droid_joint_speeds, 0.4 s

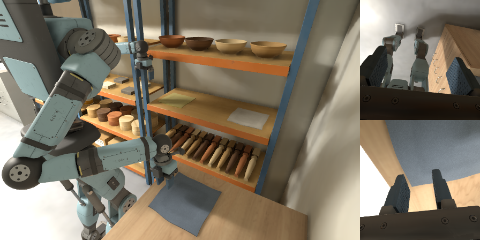R joints -52 -1 45 130 26 -88 -31, 43 -538 982, -7 -10 -99, -2 -99 10, 38. L joints 74 9 -82 96 75 -97 85, 507 -66 1214, 0 0 -100, 0 -100 0, 94. Torso joints 540. Camera -386 -870 1578, 74 45 -50, 52 -85 0

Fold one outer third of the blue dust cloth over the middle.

[0.07, -0.20, -0.21, -0.07, -0.31, 0.34, 0.01, 0.70, 0.00, 0.00, 0.00, 0.00, 0.00, 0.00, 0.00, 0.00, 0.001]
